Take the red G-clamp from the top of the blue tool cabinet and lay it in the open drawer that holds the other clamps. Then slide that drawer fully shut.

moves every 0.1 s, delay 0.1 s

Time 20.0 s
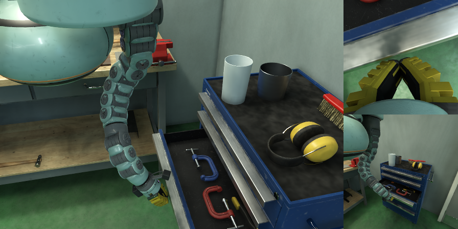C535 R501710420557582502505499400000e459643451

R549498509500504490500e524510509
R549498509500504490500e525510509
R549498509500504490500e526509508
R548498508500504491500e527508507
R544498508501504492500e526506505
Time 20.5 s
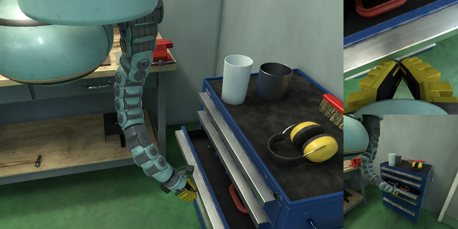C535 R527710426571570497497498400000e472648456

R538498508501504493500e524504504
R530499507501503494500e520503503
R524499506500502495500
R518499504500501497500
R513499503
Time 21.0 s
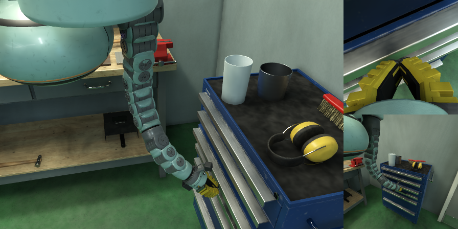C535 R546710430579561493491500400000e484650458

R509500502
R508501503
R508500503
hold
hold
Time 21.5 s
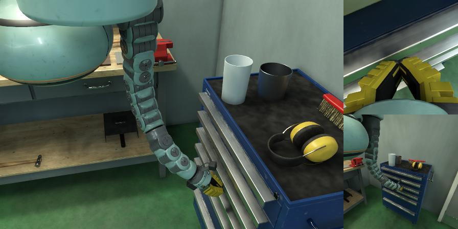C535 R549710430580560493491500400000e486650457

R497500501501500502540
R485498498501500504540
R473497495500500506540
R466496494500500506540e478495505
R469492493501500506540
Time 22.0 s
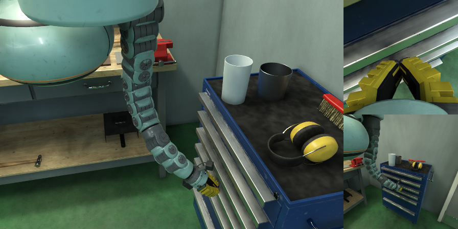C535 R543709429577564493491500400001e480650458

R470491494501501506540
R472491494501500505540
R475492495501500504540
R481494496500500504540
R486495497500500503540
